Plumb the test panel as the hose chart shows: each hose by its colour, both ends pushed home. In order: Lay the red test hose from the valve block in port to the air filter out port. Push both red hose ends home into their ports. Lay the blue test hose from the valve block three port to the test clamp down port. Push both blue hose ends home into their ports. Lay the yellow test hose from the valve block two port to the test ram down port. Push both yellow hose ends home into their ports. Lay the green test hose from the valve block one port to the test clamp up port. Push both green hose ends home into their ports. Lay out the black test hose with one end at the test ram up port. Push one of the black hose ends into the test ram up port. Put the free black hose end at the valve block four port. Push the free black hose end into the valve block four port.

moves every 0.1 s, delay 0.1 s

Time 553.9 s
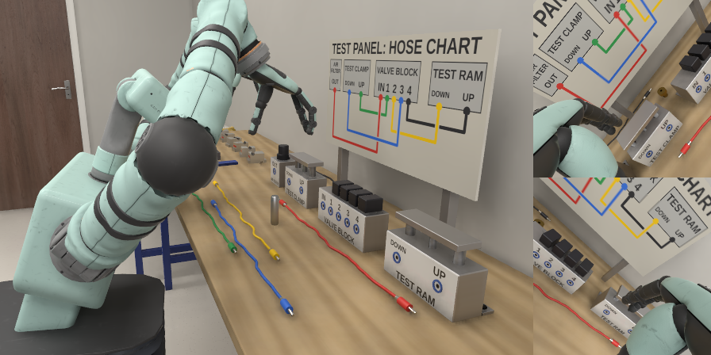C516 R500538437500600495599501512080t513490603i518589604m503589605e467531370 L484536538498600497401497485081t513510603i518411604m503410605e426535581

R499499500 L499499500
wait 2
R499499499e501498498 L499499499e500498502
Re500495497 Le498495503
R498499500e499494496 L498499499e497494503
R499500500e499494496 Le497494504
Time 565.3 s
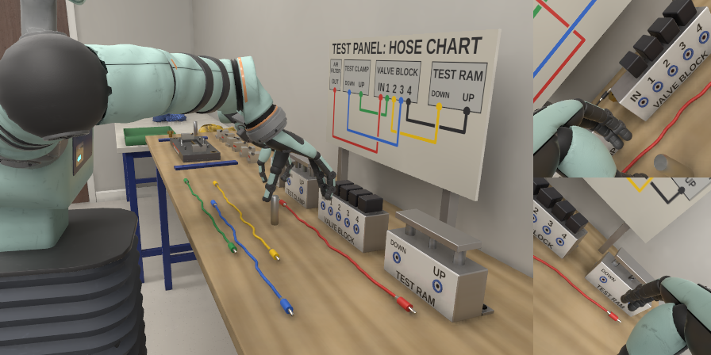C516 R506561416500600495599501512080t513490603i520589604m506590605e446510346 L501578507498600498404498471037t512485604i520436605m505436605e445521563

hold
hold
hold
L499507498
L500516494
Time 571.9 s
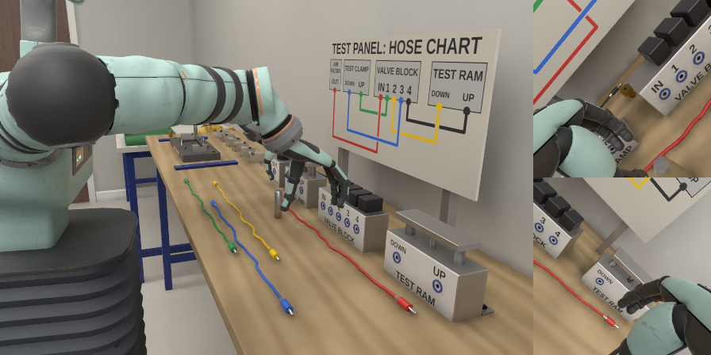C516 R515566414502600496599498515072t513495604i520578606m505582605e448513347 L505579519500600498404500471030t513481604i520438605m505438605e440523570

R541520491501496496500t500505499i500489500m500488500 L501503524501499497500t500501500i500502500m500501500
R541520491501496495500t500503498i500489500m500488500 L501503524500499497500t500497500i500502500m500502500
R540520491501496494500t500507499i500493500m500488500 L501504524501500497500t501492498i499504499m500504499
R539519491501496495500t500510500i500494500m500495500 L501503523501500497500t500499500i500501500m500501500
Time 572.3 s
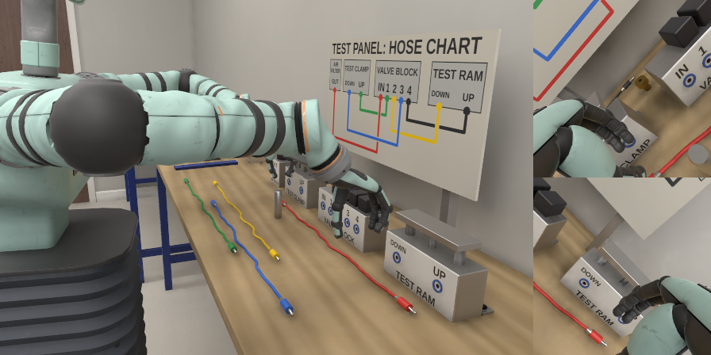C516 R533575411507600498598493521048t513505605i520565606m505567605e455521350 L507581530504600499405504470025t513478604i520441605m505440605e434525577

R537518491501497495500t500511500m500495500 L501502522501500498500t500504501
R529514493501498495500t500502500 L501502518501500498500i500498501
R520509495500498496500t501514497i499491498m500490497 L500501512
R510504498500499498500t500503500i500499500m500499500 L499500506
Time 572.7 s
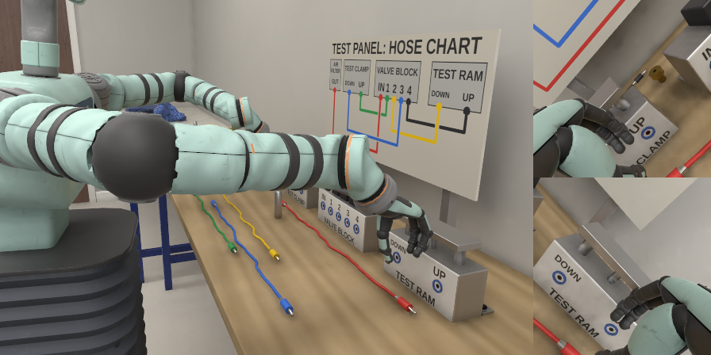C516 R550584407513599500596487526031t513515605i520559606m505560605e461529356 L508583539508600500405508470024t513478604i520442605m505442605e429526581

Rm500501500
Rt499499501i501504501
hold
Ri500501500
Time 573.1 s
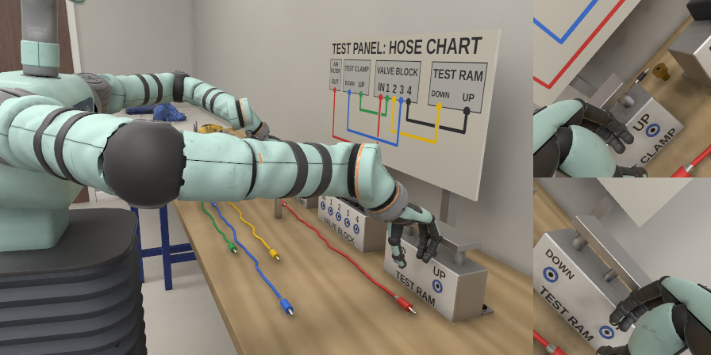C516 R553585406515599500595486527026t513519605i520558606m505558605e462530357 L508583541508600501405508470025t513479605i520441605m505442605e428527582

hold
R498505501 L499505499
R496516503 L499516497
R494525504 L499526496
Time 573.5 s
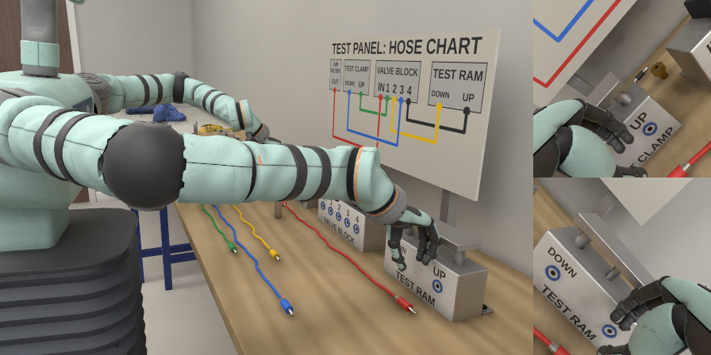C516 R552587407515599500595485526026t513520605i520558606m505558605e462531358 L508586540508600501405508470025t513479605i520441605m505442605e428527581

R494530505 L498531496
R496529504 L498529496e505516495
R497524502 L498524498e504513495
R496517500499499502500 L498517500499500501500e502510497
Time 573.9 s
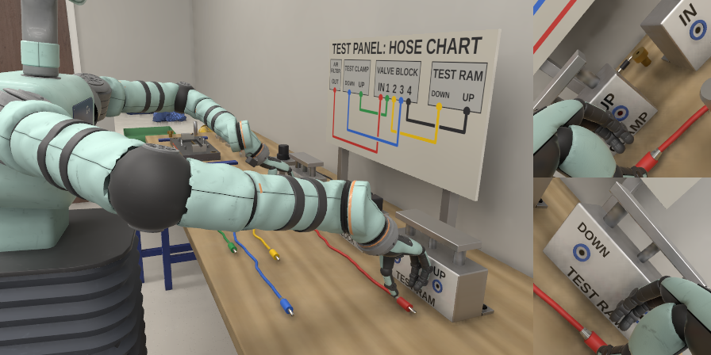C516 R551601408515599500595486527026t513520605i520558606m505558605e462537359 L508599538508600501405508470025t513480605i520441605m505442605e430535580

R495510499498499505500 L497510499498500503500e502505497
R494506499497500508500 L496505500498500505500
R494502499496500509500 L496501500498500506500
R496501499497500508500 L498501500498500505500
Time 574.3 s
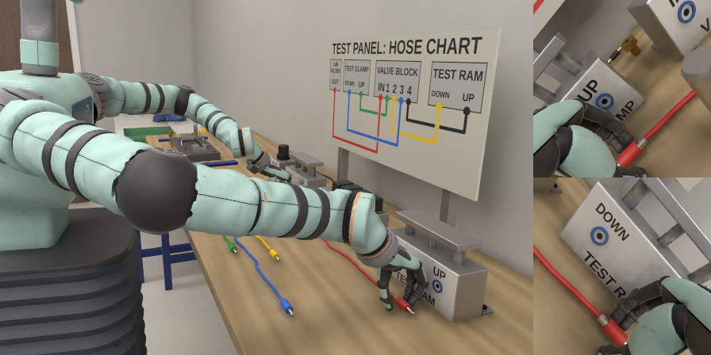C516 R549606407506600497596495528026t513520605i520559606m505558605e464539361 L507604538502600498405502470025t513480605i520441605m505442605e431537579

R500500501 L502501501
R501500501
R501500500 L501500501
Lt500498499
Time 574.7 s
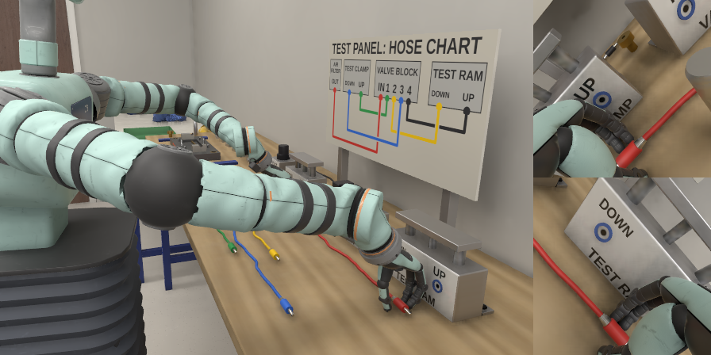C516 R548606407500600495596501528025t512520605i520558605m505558605e465539363 L507604538499600497405498470027t513481605i520441605m505442605e432537578

Lt499498499
L500500500
Rt500506500i500495500m500496501 Lt499495500i500505500m500504500
R499501500 L499501500
R499502500i500494500m500495500 Lt500496500i500505500m500504500
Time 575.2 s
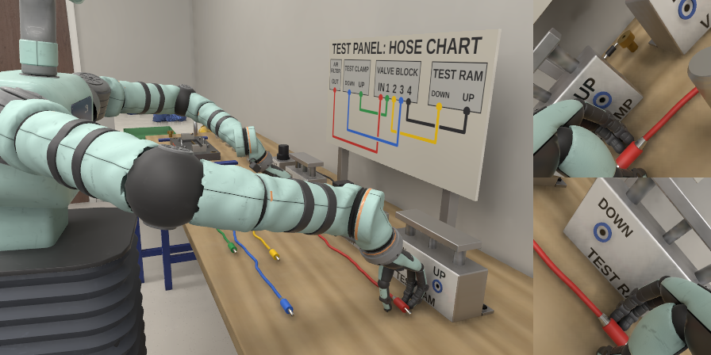C516 R548606407500600495596501528025t513519605i520557606m505558605e465539363 L507604538499600497405498470025t513480604i520442605m505442605e432537578

Rt500506500i500494500m500494500 L500502500t500495500i500506500m500504500
R500502501t500507500i500494500m500494500 Li500506500m500504500
Ri500494500m500495500 Lt500495500i500506500m500504500
Rt500509499i500494500m500494500 Lt501494500i500506500m500504501
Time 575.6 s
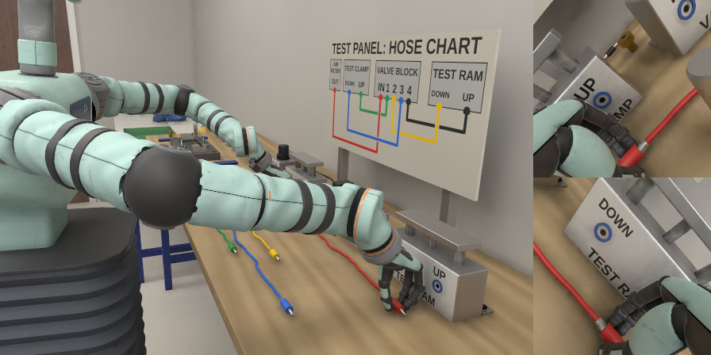C516 R548606407500600495596501528015t512523605i520550606m505551606e466539364 L507604538499600497405498470017t512477605i520449606m505448605e432537578

Rt500505499i500499500m500494500 Lt501493500i500506500m500504501
Rm500494500 Lt501494499i500502499m500505500
Rt501511497i499495498m500498498 Lt501497499m500506499
Rt502518495i499491497m499496497 Lt501494499i500502499
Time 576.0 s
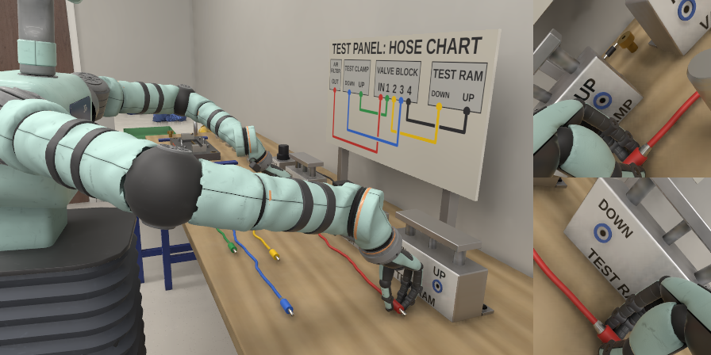C516 R548606408500600495596501528011t512523606i520548606m506546606e466539364 L507604538499600497405498470012t512477606i520453606m505452606e432537578

Rt503525491i498489496m499494495 Lt501487497i499507498m500502498
Rm499492496 Lt502480494i498510497m500504497
Rt503524492 Lt502476492i497511496m499507496
Lt503476492
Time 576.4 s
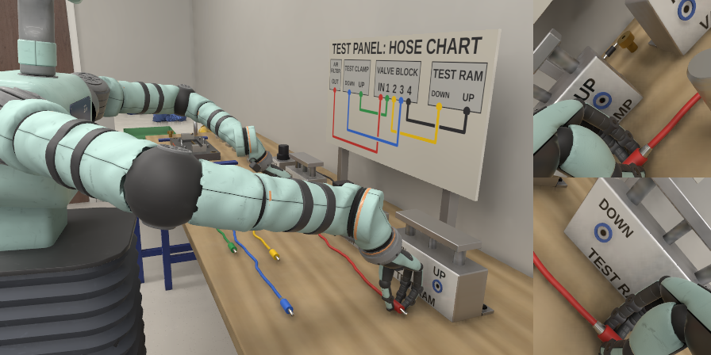C516 R548606407500600495596501528008t512525605i521546606m505546605e466539364 L507604538499600497405498470010t512477605i520455605m505454605e432537578

L500502501
Li498510496
hold
hold
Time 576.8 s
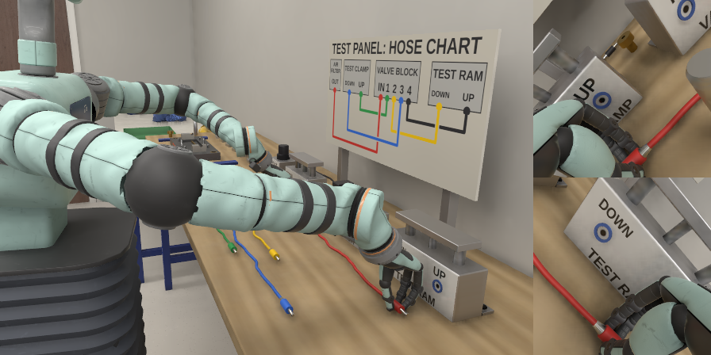C516 R548606407500600495596501528008t512525605i521546606m505546605e466539364 L507604538499600497405498470009t512476605i520455606m504454605e432537578

hold
Le496518501
Le491534501
L500502500e490538499
Le490538495
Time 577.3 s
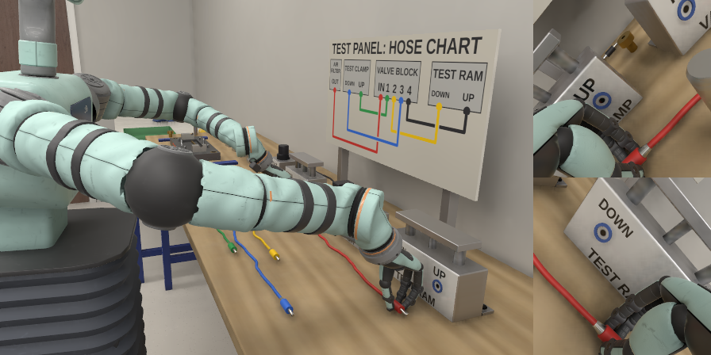C516 R548606408500600495596501528008t512525605i521546606m505546605e466539364 L507604538499600496405498470008t512475605i520454606m504454605e430544578

Le490540492
Le490540489
R499498500 L499498501e492533489
R498488499 L498488500e497513495
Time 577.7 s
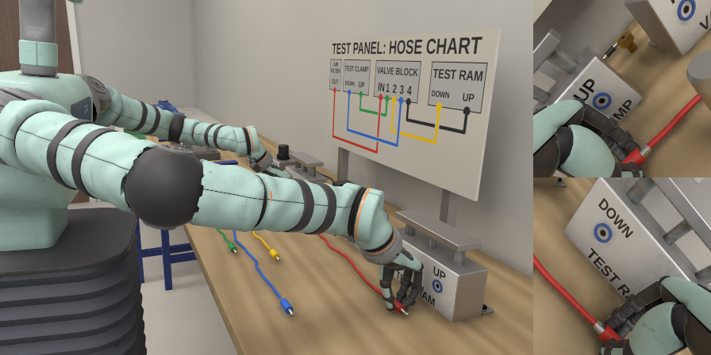C516 R548606408500600495596501528008t512525605i521546606m505546605e466539364 L507604538499600496405498470008t511475605i520454606m504454605e425560576

R497477499 L497477499e502496500
R496469499 L496470500
R496464499500501500500 L496465500
R497459499 L498458500
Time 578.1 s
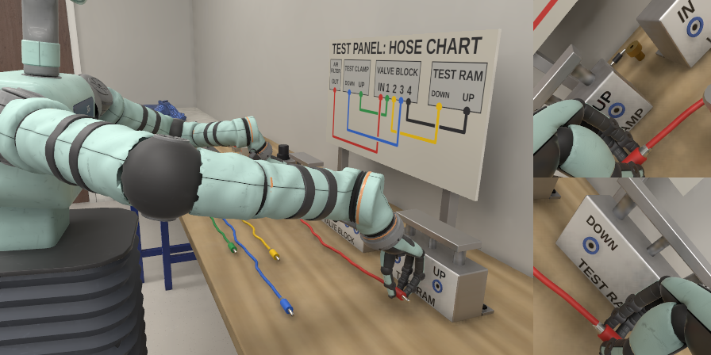C516 R548598407501600495596501528008t512526605i521546606m505547606e464534361 L507596538499600497405498470008t512475605i520454606m504454605e425561576

R497455499 L498454501
R494454498500501500500e497478496 L493455500500501501500
R484460497i497489496m499491495e490476490 L483461498
R467474494 L467474495
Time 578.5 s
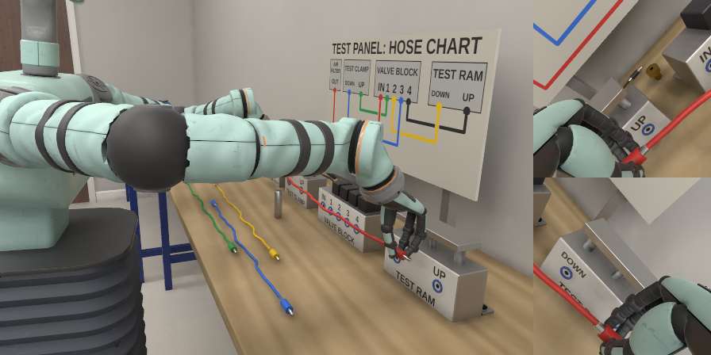C516 R547579406501600495597501526008t512526605i521546606m505547606e462525358 L505577538499600497404498471008t512475605i520454606m504454605e428551578

R454487491 L454486493
R449495491 L448495491
R449498491 L448498490
R452500491 L452500491
